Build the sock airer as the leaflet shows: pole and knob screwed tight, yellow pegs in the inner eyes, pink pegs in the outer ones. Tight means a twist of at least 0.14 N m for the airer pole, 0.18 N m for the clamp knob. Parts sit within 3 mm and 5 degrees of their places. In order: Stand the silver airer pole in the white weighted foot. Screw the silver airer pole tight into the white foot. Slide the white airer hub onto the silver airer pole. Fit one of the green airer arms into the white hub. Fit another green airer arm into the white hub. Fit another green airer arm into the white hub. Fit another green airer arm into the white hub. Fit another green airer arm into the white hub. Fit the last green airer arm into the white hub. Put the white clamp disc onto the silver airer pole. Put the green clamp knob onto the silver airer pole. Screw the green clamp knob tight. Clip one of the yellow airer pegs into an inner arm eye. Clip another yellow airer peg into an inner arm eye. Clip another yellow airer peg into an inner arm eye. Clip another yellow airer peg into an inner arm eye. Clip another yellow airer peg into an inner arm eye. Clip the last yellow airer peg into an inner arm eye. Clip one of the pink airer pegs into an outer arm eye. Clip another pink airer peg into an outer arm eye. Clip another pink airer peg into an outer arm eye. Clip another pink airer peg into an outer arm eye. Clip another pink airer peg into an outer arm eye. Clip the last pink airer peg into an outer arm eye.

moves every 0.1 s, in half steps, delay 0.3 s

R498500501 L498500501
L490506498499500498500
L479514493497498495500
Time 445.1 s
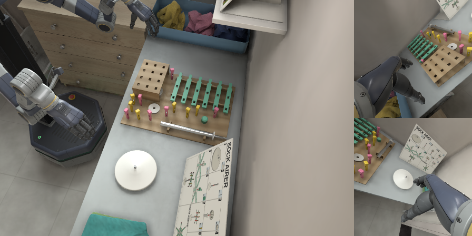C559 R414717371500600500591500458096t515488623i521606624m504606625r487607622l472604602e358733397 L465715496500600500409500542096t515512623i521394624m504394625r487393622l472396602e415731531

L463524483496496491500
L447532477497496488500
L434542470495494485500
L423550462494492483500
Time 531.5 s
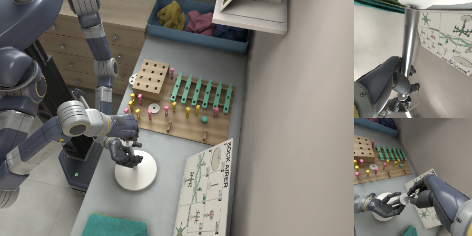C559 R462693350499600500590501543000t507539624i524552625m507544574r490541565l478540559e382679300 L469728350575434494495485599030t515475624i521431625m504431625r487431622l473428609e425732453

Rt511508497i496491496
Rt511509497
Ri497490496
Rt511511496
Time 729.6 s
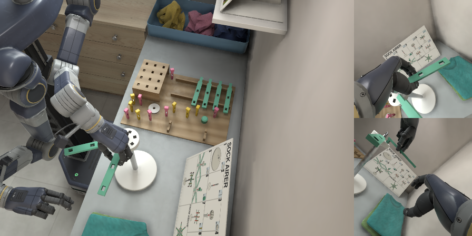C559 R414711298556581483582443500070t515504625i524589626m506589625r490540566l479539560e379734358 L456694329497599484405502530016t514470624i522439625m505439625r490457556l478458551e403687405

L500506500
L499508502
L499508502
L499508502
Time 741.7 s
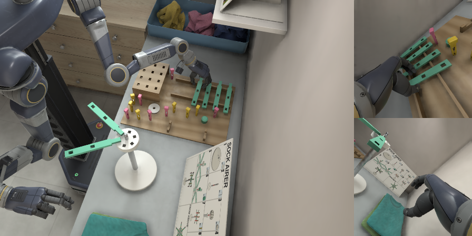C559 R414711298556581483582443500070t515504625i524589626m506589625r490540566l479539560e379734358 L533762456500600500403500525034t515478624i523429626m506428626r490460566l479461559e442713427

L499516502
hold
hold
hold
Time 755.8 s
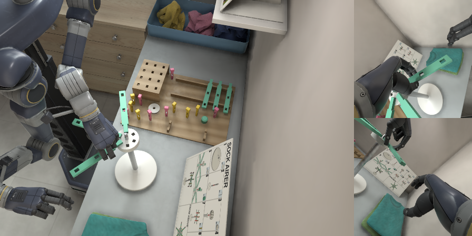C559 R414711298556581483582443500070t515504625i524589626m506589625r490540566l479539560e379734358 L445698337503600492440508580016t514470623i523440626m506440625r490457556l478458551e402701413

L492502521500526500500
L493502519500524500500e501502502
L496502514500518500500
L496502509500512500500
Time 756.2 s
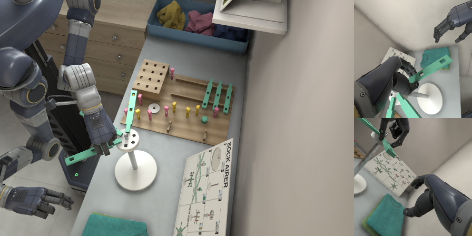C559 R414711298556581483582443500070t515504625i524589626m506589625r490540566l479539560e379734358 L443698341500600492460507591016t514470623i523440626m506440625r490457556l478458551e403703414

hold
hold
hold
Lt503469487m500516492
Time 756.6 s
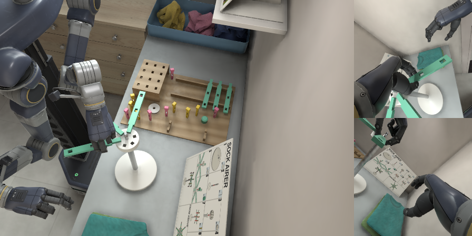C559 R414711298556581483582443500070t515504625i524589626m506589625r490540566l479539560e379734358 L442698344500600492473508596016t514470623i523440626m506440625r490457556l478458551e403704414

hold
L497502503
L496504501
hold
hold
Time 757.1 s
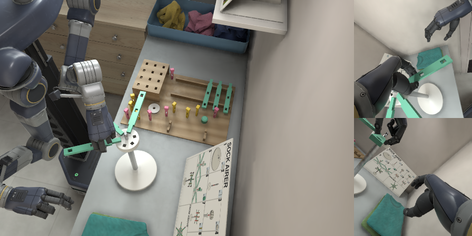C559 R414711298556581483582443500070t515504625i524589626m506589625r490540566l479539560e379734358 L442698344499600492473507596015t514470624i523440626m507440625r490457556l478458551e403704414

hold
L498502501500498500500
L498502501500494500500
L499502498498494501500
L499502498498494501500
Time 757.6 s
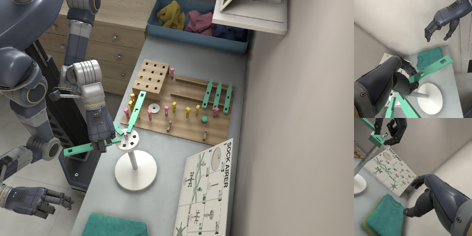C559 R414711298556581483582443500070t515504625i524589626m506589625r490540566l479539560e379734358 L441698344500600492473507596015t514470624i523440626m507440625r490457556l478458551e403704415

L500502500500496500500
hold
L499502502
hold
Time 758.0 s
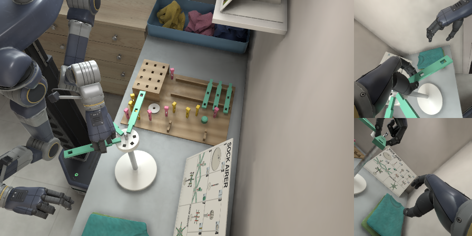C559 R414711298556581483582443500070t515504625i524589626m506589625r490540566l479539560e379734358 L442698343500600492469508595015t514470624i523440626m507440625r490457556l478458551e403704415

Lt503476491i499513495m498512494
Lt501492498i500504499m499504498
Lt500501500i500499500m500499500
Lt500502500i499498500m501498500
Lt500502500i499497500m501497500
Lt500503500i499496500m501496500
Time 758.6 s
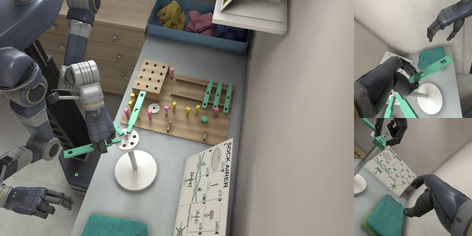C559 R414711298556581483582443500070t515504625i524589626m506589625r490540566l479539560e379734358 L442698343500600492469508595016t514471624i524440626m506439625r490457556l478458551e403704415

Lt501507500i500491500m500492500r500502503l500502504
Lt501504500m499493500r500503504l500501503
Lr500502507l501502506
Ll500500503
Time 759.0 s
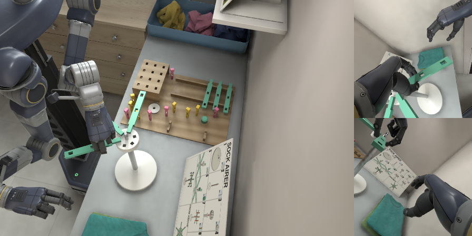C559 R414711298556581483582443500070t515504625i524589626m506589625r490540566l479539560e379734358 L441698343500600492469508595023t514474624i523436626m507436625r490457556l478458551e402704415

Li501500499r500500504l500500503
Ll500500502
Li501500500r500500502l501501503
hold
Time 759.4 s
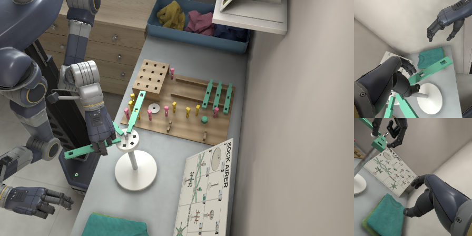C559 R414711298556581483582443500070t515504625i524589626m506589625r490540566l479539560e379734358 L441698343500600492469508595034t515478624i523429626m507429625r490460563l479460556e402704415

hold
L502488506
L505470511
L514456521
L524450533500498500500
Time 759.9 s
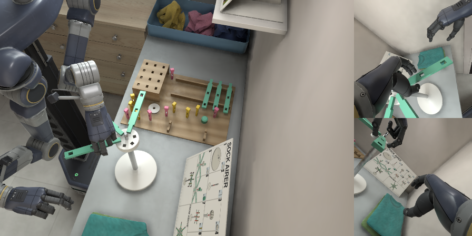C559 R414711298556581483582443500070t515504625i524589626m506589625r490540566l479539560e379734358 L442698343500600492469508595034t515478624i524429625m507429625r490460566l479461559e403704415

L542454550502490499500
L559468566502484501500e521482486
L566486577502478501500
L567500579502474501500
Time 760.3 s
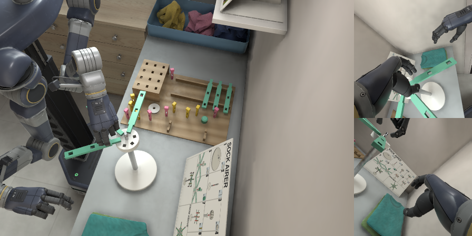C559 R414711298556581483582443500070t515504625i524589626m506589625r490540566l479539560e379734358 L446688349500600492467508594034t515478624i524429625m507429625r490460566l479461560e405699411

L567506579504472501500
L565506579504470501500e518498499
L563504580504470501500e497480490
L562502578504472501500e487466483
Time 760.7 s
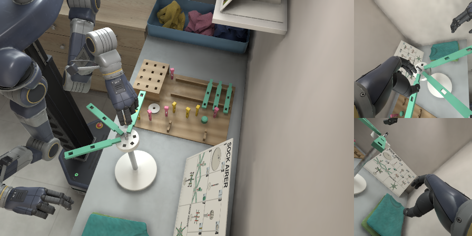C559 R414711298556581483582443500070t515504625i524589626m506589625r490540566l479539560e378734358 L460685365500600493451506587034t515478624i524429625m507429625r490460566l479461560e410698410

L563504580504472501500e488460481
L563508582504472501500e490456480
L564508583504470499500e496450478
L563508582504470499500e511456482
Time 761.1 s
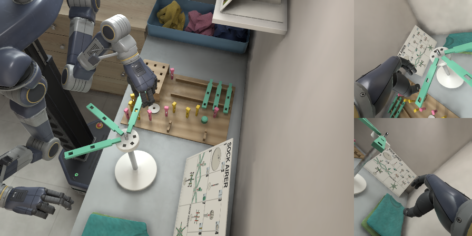C559 R414711298556581483582443500070t515504625i524589626m506589625r490540566l479539560e379734358 L474685382500600496433503574034t515478624i524429625m507429625r490460566l479461560e411695408

L564512575504474501500
L564522571504476501500
L565538566504480499500e545512506
L566550562502484499500
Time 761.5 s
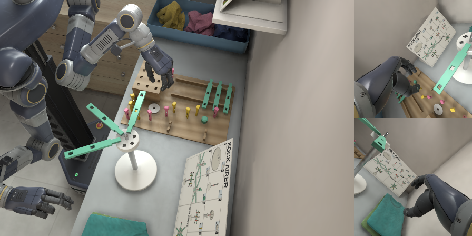C559 R414711298556581483582443500070t515504625i524589626m506589625r490540566l479539560e378734358 L488686400500600498418501558034t515478624i524429625m507429625r490460566l479461560e412685404

L564556556500486500500
L563560552499488498500
L562564549501490498500
L562568549501490498500
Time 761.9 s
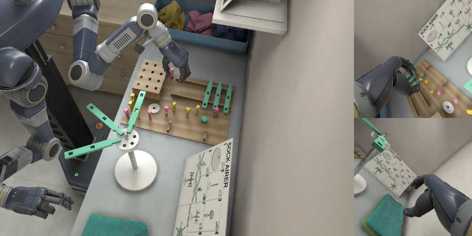C559 R414711298556581483582443500070t515504625i524589626m506589625r490540566l479539560e379734358 L503695414499600500411499545034t515478624i524429625m507429625r490460566l479461560e423686404

L560566549499490498500
L561564551500490500500
L561562551500488500500
L561562551499488498500
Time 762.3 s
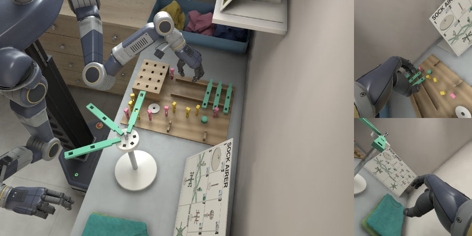C559 R414711298556581483582443500070t515504625i524589626m506589625r490540566l479539560e378734358 L517709424500600501408499538034t515478624i524429625m507429625r490460566l479461560e432693409

L561564551499490498500
L559568552499492498500
L551574552499492498500
L542580550499494498500e526522532
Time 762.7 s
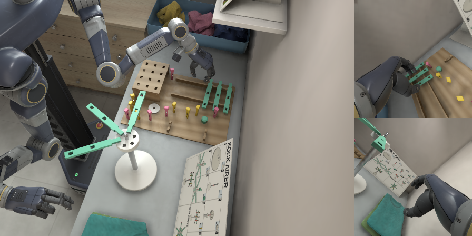C559 R414711298556581483582443500070t515504625i524589626m506589625r490540566l479539560e378734358 L531722435499600500405499530034t515478624i524429625m507429625r490460566l479461560e442697414

L532584547
L525588543
L516584533
L509574522e502520520
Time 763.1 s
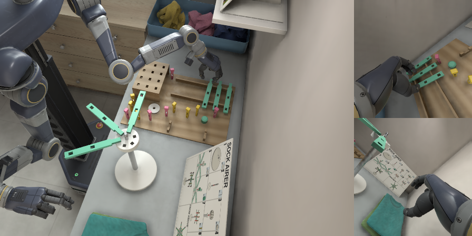C559 R414711298556581483582443500070t515504625i524589626m506589625r490540566l479539560e378734358 L542738446499600500403499526034t515478624i524429625m507429625r490460566l479461560e450702422

L506558513
L502540506
L499522502
hold
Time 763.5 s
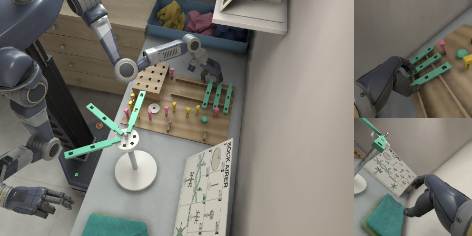C559 R414711298556581483582443500070t515504625i524589626m506589625r490540566l479539560e379734358 L545755453499600500403499526034t515478624i524429625m507429625r490460566l479461560e452707429

hold
hold
hold
L498514501500498500500
L498524501
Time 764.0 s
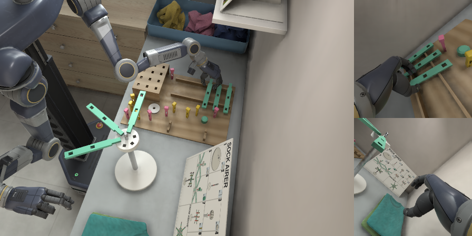C559 R414711298556581483582443500070t515504625i524589626m506589625r490540566l479539560e379734358 L545759453500600500403500526034t515478624i524429625m507429625r490460566l479461560e452709430

L496526501
L498524501
L498526501
L499526502
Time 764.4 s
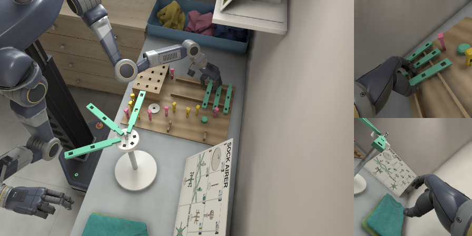C559 R414711298556581483582443500070t515504625i524589626m506589625r490540566l479539560e379734358 L545762453500600500403500525034t515478624i524429625m507429625r490460566l479461560e451710430

L499518502
hold
hold
hold
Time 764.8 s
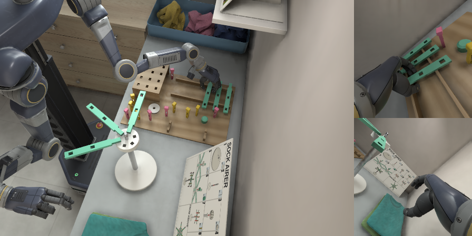C559 R414711298556581483582443500070t515504625i524589626m506589625r490540566l479539560e379734358 L545767453500600500403500525034t515478624i524429625m506429625r490460566l479461560e451712432

hold
hold
L500500500
hold
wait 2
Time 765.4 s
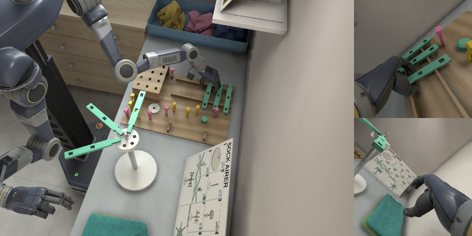C559 R414711298556581483582443500070t515504625i524589626m506589625r490540566l479539560e379734358 L545767453500600500403500525034t515478624i524429625m507429625r490460566l479461560e450712432

L498500501t500496500i500505500m500504500
L498498501
Li500505500m500505500
Lt500497500i500505500m500505500
Li500505500m500505500
Lt500497500i500506500m500505500
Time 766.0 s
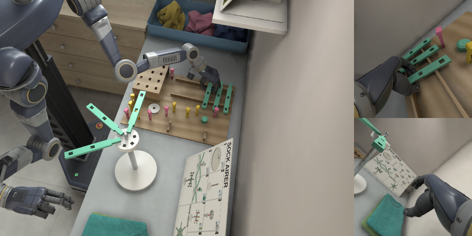C559 R414711298556581483582443500070t515504625i524589626m506589625r490540566l479539560e379734358 L545767453500600500403500525028t515475624i524432625m506432625r490460566l479461560e451712432

Lt500497500i500506500m500505500
Lt500501500i499501499m500505500
Lt501493499i499504499m500502499
Lt502480494i498509497m499507496r500500498l500500498
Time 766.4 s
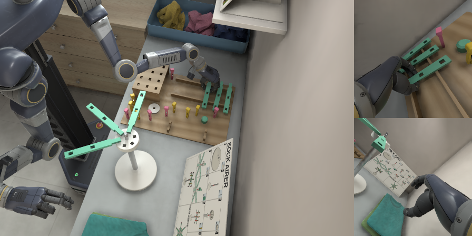C559 R414711298556581483582443500070t515504625i524589626m506589625r490540566l479539560e379734358 L545766453500600500403500525021t515473624i524438626m506438625r490460566l479461560e451712432

Lt503468488i498514495m499512493r500500497
Lt504467486i497516493m499514492l501500497
Lt504467487i497518493m499516493r500500497
L498504501t504468487r500500497l501500498
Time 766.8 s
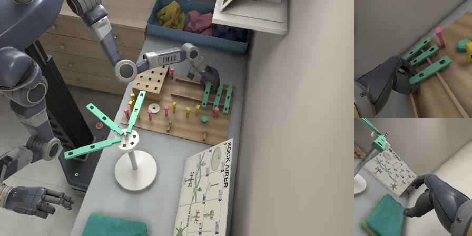C559 R414711298556581483582443500070t515504625i524589626m506589625r490540566l479539560e379734358 L545766453500600500403500525018t515472624i524440626m506440625r490460565l479461559e451712432

Lr500500497l500500498
Lr500500497l500500498
hold
Lt504467486r500499497l500500498
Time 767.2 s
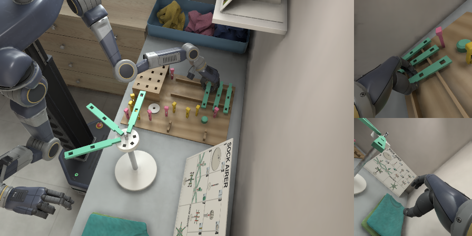C559 R414711298556581483582443500070t515504625i524589626m506589625r490540566l479539560e379734358 L545766453500600500403500525016t515471624i524440625m506440625r490460562l480461556e451712432

L499504502
Le495510510
Lm499515492r499499499l500499499e491520519
L498500501e491520519
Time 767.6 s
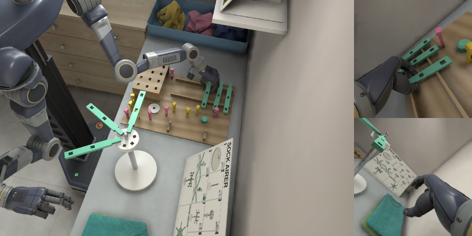C559 R414711298556581483582443500070t515504625i524589626m506589625r490540566l479539560e379734358 L545766453500600500403500525016t515471624i524441625m506440625r491459558l479460553e450712432

L498488501
L498470501r500499499l500499499
L498448499
L493432498
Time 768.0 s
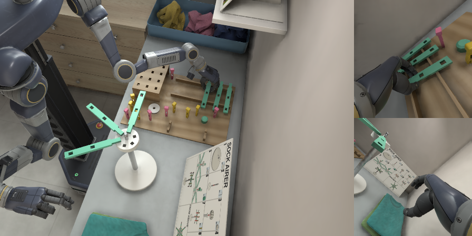C559 R414711298556581483582443500070t515504625i524589626m506589625r490540566l479539560e379734358 L545766453499600500403499525016t515471624i525441626m506440625r490458557l479460552e449715435

L485418498
L477410498501500502500e503476476
L468408497
L460412493
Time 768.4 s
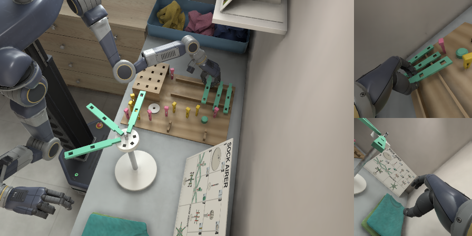C559 R414711298556581483582443500070t515504625i524589626m506589625r490540566l479539560e379734358 L544753452500600500403500525016t515471624i525441626m506440625r490458556l478459551e449713433

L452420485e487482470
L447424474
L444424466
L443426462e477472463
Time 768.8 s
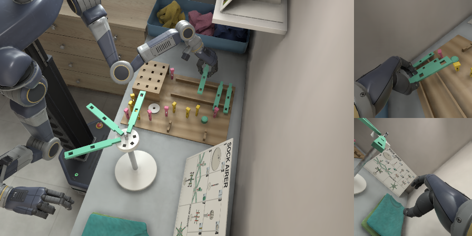C559 R414711298556581483582443500070t515504625i524589626m506589625r490540566l479539560e379734358 L537733451500600500403500525016t515471624i525441626m506440625r490458556l478459551e449709428

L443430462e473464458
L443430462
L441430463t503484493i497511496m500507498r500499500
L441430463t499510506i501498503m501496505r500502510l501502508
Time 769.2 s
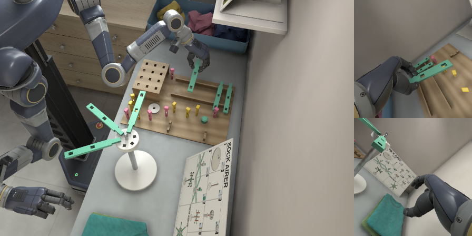C559 R414711298556581483582443500070t515504625i524589626m506589625r490540566l479539560e379734358 L524716443500600500403500525000t516457620i523449623m506448621r490458556l478459551e444705421

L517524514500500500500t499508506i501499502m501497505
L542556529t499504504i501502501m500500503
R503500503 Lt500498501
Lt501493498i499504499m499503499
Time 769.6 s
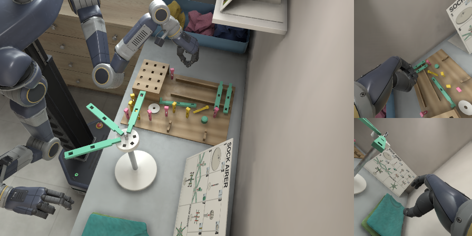C559 R414711298556581483582443500070t515504625i524589626m506589625r490540566l479539560e379734358 L514702436501600500403501525000t516458622i523447625m506449623r490459561l479460555e439699414

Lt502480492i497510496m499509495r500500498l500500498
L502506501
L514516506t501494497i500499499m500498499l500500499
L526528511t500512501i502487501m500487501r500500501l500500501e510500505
